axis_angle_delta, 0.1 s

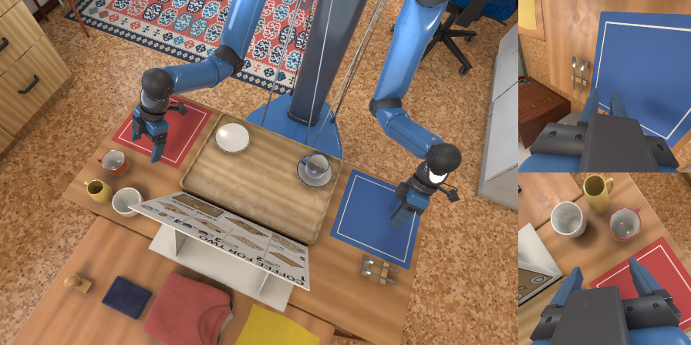R 634 -343 106, 40 -16 -90, -40 -92 -1, 86. L 529 401 88, 50 -1 -87, -87 0 -50, 24. Base. Camera 937 87 926, -41 -11 -91, -40 91 7

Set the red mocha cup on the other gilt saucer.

right position: 1.8 -3.5 0.0; rotation: -0.07 0.08 -0.99 5.3
left position: 0.0 0.0 0.0
